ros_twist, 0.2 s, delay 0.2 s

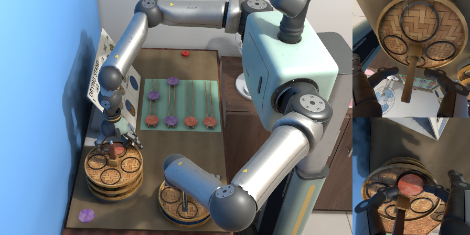R 567 -75 129, -2 6 -100, -97 -24 0, 46, tips 0 -33 131, 23 83 143, 0 31 132, -23 83 143. L 339 104 112, -27 -45 -85, 95 -27 -16, 50, tips 0 35 130, 23 -102 129, 0 -33 132, -23 -101 130. Camera 559 983 1332, -13 -69 -71, -99 16 2

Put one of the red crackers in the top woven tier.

right_twist: {linear: {x: 0.000, y: -0.002, z: -0.006}, angular: {x: 0.00, y: 0.00, z: 0.00}}
right_gripper: {position: 0.031}
right_thumb: {thumb_x: 0.000, thumb_y: 0.000, thumb_z: 0.000}
right_index: {index_x: 0.000, index_y: 0.000, index_z: 0.000}
right_middle: {middle_x: 0.000, middle_y: 0.007, middle_z: 0.004}
right_ring: {ring_x: 0.000, ring_y: 0.000, ring_z: 0.000}
left_twist: {linear: {x: 0.000, y: 0.000, z: 0.000}, angular: {x: 0.00, y: 0.00, z: 0.00}}
left_gripper: {position: 0.050}
left_thumb: {thumb_x: 0.000, thumb_y: 0.000, thumb_z: 0.000}
left_index: {index_x: 0.000, index_y: 0.000, index_z: 0.000}
left_middle: {middle_x: 0.000, middle_y: 0.000, middle_z: 0.000}
left_ring: {ring_x: 0.000, ring_y: 0.000, ring_z: 0.000}
